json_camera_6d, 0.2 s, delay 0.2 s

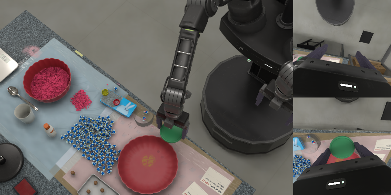R 100 130 1510, 2 52 85, 89 38 -26, 94. L 445 50 1336, 7 45 89, 74 58 -34, 110. Camera 1510, -7 -45 -89
{"right": {"position": [0.100, 0.130, 1.510], "rotation": [0.458, -0.764, 0.455, 0.889, 0.380, -0.256], "gripper": 0.094}, "left": {"position": [0.445, 0.050, 1.336], "rotation": [0.668, -0.684, 0.294, 0.741, 0.576, -0.345], "gripper": 0.110}}

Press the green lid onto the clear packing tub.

{"right": {"position": [0.030, 0.078, 1.541], "rotation": [0.458, -0.765, 0.452, 0.888, 0.382, -0.254], "gripper": 0.085}, "left": {"position": [0.445, 0.049, 1.336], "rotation": [0.668, -0.683, 0.295, 0.741, 0.575, -0.346], "gripper": 0.110}}
